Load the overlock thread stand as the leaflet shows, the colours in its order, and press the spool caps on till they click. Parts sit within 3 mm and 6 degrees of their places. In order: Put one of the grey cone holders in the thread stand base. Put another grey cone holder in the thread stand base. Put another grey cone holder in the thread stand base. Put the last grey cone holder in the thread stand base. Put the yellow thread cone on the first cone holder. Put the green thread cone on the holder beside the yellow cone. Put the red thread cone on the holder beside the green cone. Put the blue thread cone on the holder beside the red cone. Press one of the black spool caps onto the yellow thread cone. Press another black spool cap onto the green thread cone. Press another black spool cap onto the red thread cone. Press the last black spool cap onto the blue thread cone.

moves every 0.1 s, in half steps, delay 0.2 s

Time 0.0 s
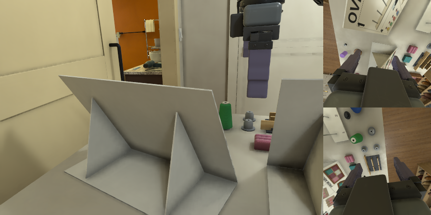C518 R574529467500600500535500594094e644445459 L537529350500600500535500594094e510410300

hold
R500494500 L500494500
R500482500e500482500 L500482500e500482500
R500466500e500464500 L500466500e500464500
R499452502e500460500 L499452502e501454498
R502452501e500460500 L500452500e501456498
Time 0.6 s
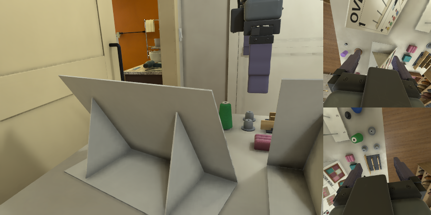C518 R574525467500600500535500594094e644444458 L537526349500600500535500594094e510408300

R500454500e500456500 L500454500e501456498
R500460500e500458500 L500460500e500460500
R500466500e500464500 L500466500e499464502
R500476500e500462500 L501478498e498472506
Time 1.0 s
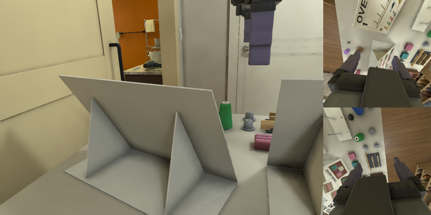C518 R574515467500600500535500594094e645435458 L537515350500600500535500594094e510398299

Re498478499 L500492500
hold
hold
hold
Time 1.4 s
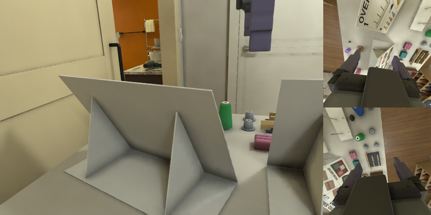C518 R575511467500600500535500594094e644428459 L537512350500600500535500594094e510393300

L500498500
B501500503
B506499515
B514498532
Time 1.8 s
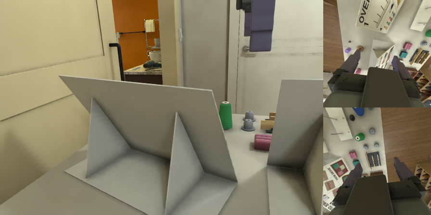C518 R574511467500600500535500594094e645428458 L537512349500600500535500594094e510393300

B520496548
B524496558
B526496561
B525497557
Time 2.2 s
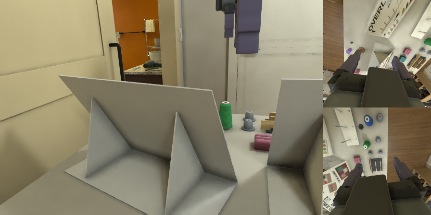C518 R552511466500600500525500597094e627428464 L528512345500600500524500597094e507393294

B520497546
B512498530
B505499514
B504498512
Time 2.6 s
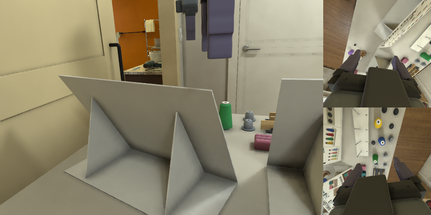C518 R520511459500600500509500600094e592428469 L515511336500600500509500600094e503393281

B509495525
R496498500 B516492542
B522490555
B524489560
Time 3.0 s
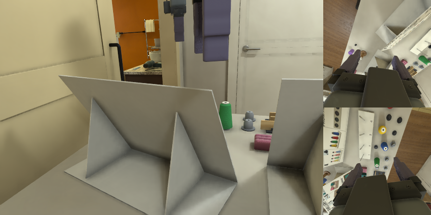C518 R508511456500600500502500600094e580428470 L512512332500600500502500600094e503393278

B524489559
B520491551
B514493537
B507496520
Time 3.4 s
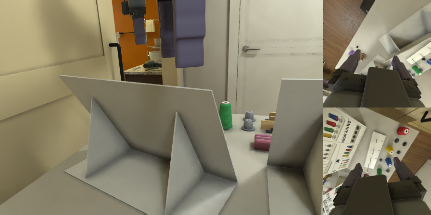C518 R479511445500600500487500599094e545428471 L502512324500600500486500599094e502393267

hold
hold
hold
hold
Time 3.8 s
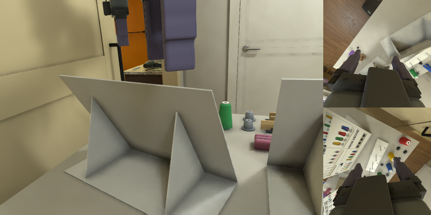C518 R467511439500600500479500598094e530428469 L498512319500600500479500598094e502393263

hold
hold
R501502498500498500500
R500506496500492500500
R499508493497488501500
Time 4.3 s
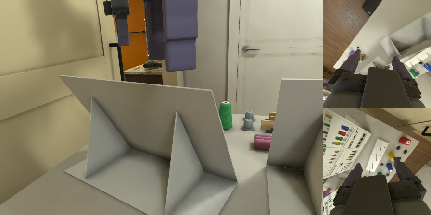C518 R467511439500600500480500598094e531428469 L498512319500600500479500598094e502393263

R499510493497484501500
R500516489497478501500
R499518487497474503500
R500520485495470502500
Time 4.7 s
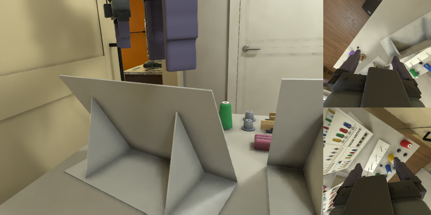C518 R467513437500600499469501595094e530427469 L498512319500600500479500598094e502393263

R501522483494466504500
R501524483496462505500e500498500
R504530480494458504500e494488498
R503528482493454506500e496488498 Le500502500
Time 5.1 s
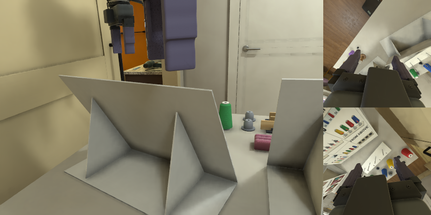C518 R467517435498600495450503587094e530427469 L498511319500600500479500598094e502393263

R507532479492450508500e500492500
R508532480494448510500
R513534479494446510500
R513532479494444510500
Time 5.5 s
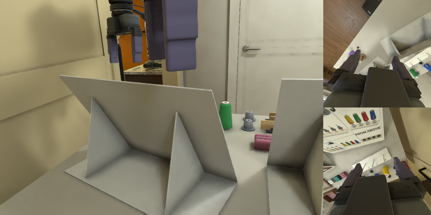C518 R468524430496599490423504564094e529424469 L498512319500600500479500598094e502393263

R517532481493442512500
R518530482492440514500
R521528485493438517500e499486497
R525530487494438519500e503490499
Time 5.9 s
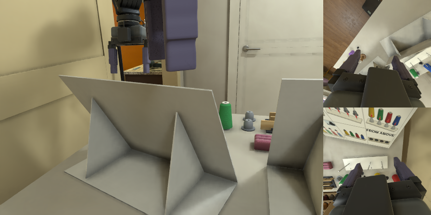C518 R471531426494598483403499525094e529422469 L498512319500600500479500598094e502393263

R527526487493438521500e503484499
R528522490493438521500e501482498
R528520494494438524500e501482498
R532518496496440524500e503482499
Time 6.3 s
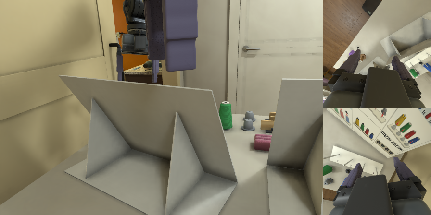C518 R477538422491596473405483473094e529419468 L498512319500600500479500598094e502393263

R533514499497440527500e504480500
R532510501498442530500e503482497
R533506505500444530500e502482496
R537504511503444529500e502482496
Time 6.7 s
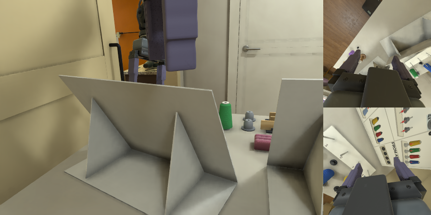C518 R484542422487593466428468438094e530415468 L498512319500600500479500598094e502393263

R540504523506444528500e503480497
R544504536507446525500
R547500543510448524500
R546496545512448522500
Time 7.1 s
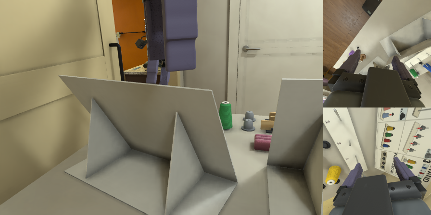C518 R491543424482591462469458415094e531410468 L498512319500600500479500598094e502393263

R546494545512448522500
R545492543510450522500
R542490544511452520500
R538486540512456518500
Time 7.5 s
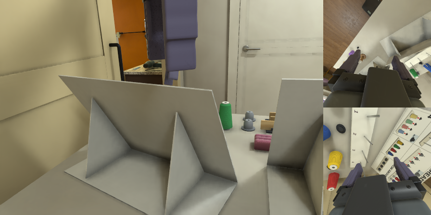C518 R503542435482591462518465408094e529404466 L498512319500600500479500598094e502393263

R534484538512458518500
R533482535510458517500e502482494
R531482535510462517500
R525482532511466515500
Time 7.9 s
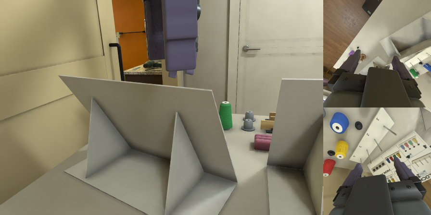C518 R510539443481591464548476416094e528399464 L498512319500600500479500598094e502393263

R525482528510468513500
R522482524509470510500
R520484524507474509500
R518486520506478507500
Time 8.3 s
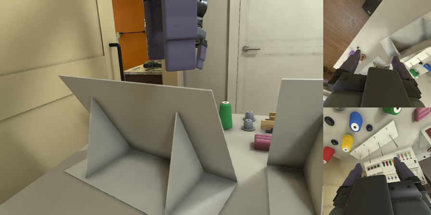C518 R517535450480592466572490431094e528395462 L498512319500600500479500598094e502393263

R515488517506482507500
R510490513504486506500
R507494509503490503500
R504496506502494501500
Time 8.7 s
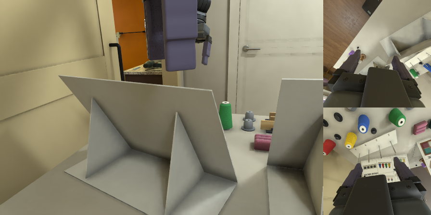C518 R521531455481593467584499446094e527393461 L498512319500600500479500598094e502393263

R503498503
hold
hold
R502502501500498500464
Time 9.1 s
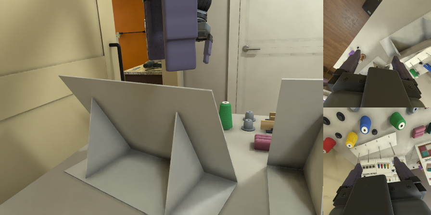C518 R522530456481593468586500449094e526392460 L498512319500600500479500598094e502393263

R514508502
R529518503500496500500
R551532508500492500500
R569544511500488500500
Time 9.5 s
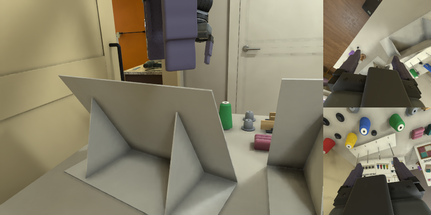C518 R523531457481593467586500450090e526393461 L498512319500600500479500598094e502393263

R582552511500486500500
R587554510500484500500
R588554513502484501500
R590554514502484501500
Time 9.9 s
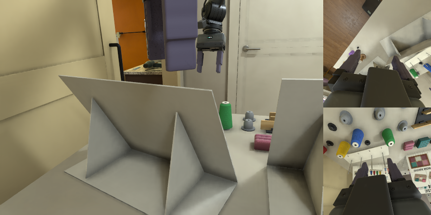C518 R540542459485593466591500459058e529404466 L498512319500600500479500598094e502393263

R590556514500484500500
R588556513500484500500
R589556511500486500500
R584558511500486500500
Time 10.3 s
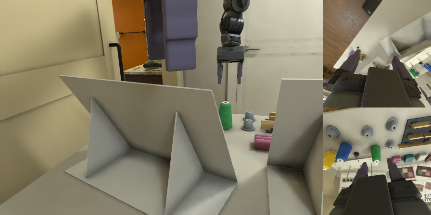C518 R557552462488593464595500469058e535420470 L498512319500600500479500598094e502393263

R569566511502488501500
R546572509503492499500
R527560503501496498500
R508540501
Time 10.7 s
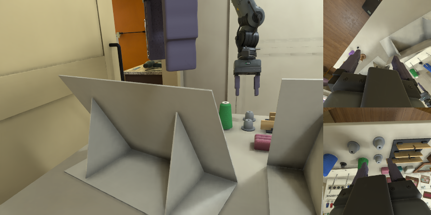C518 R575566464492593463598501479058e545437471 L498512319500600500479500598094e502393263

R501520503
hold
hold
hold
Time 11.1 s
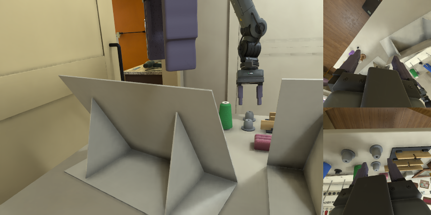C518 R578576465493593463598500481058e549446470 L498512319500600500479500598094e502393263

R500514500
R500530500
R501542498
R500548500
R500542500
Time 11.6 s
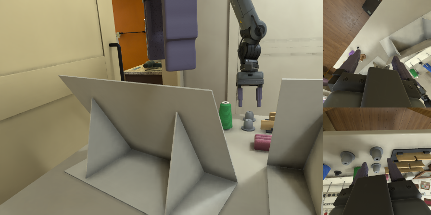C518 R578579465493593463598500481058e551448470 L498512319500600500479500598094e502393263

R500528500
R499514502
hold
hold
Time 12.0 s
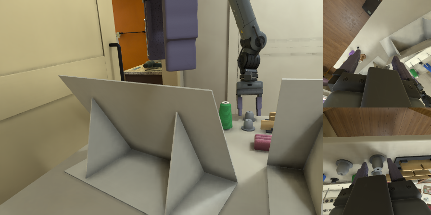C518 R578587465493593463598500481058e554456467 L498512319500600500479500598094e502393263

hold
R500500500502498501460
R500500500500498500460
R501500498500500500460
hold
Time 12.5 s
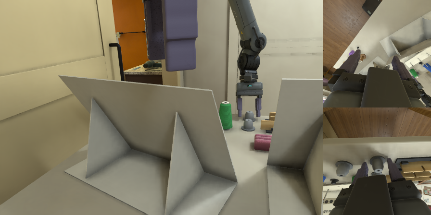C518 R578588465493593464598500482058e554456467 L498512319500600500479500598094e502393263

R502500501500500500460
R499500502500500500467
R500500500
hold
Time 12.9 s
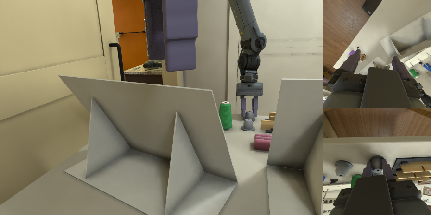C518 R578588465493593464598500482031e554456467 L498512319500600500479500598094e502393263

R500492500
R500476500
R498454499
R493430495
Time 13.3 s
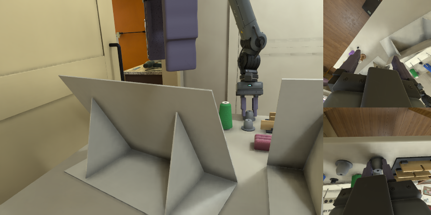C518 R578587465493593464598500482031e554456467 L498512319500600500479500598094e502393263

R480418485498502499500
R464418472498504499500
R449430457499506502500
R436446445499506502500
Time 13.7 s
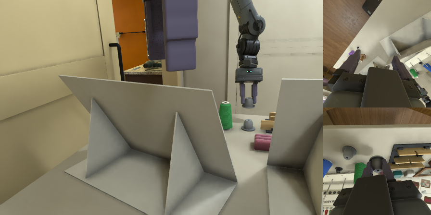C518 R575571462493593464598500480031e547443471 L498512319500600500479500598094e502393263

R428458439498506499500
R424466438498508499500
R425470436498508499500
R423470435499508502500
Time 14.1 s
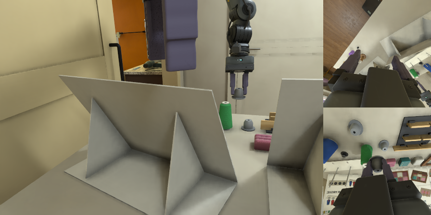C518 R563561452491593464597500476031e538427471 L498512319500600500479500598094e502393263

R422468437499508502500
R424470438498508499500
R426476439498508499500
R429482442500506500500
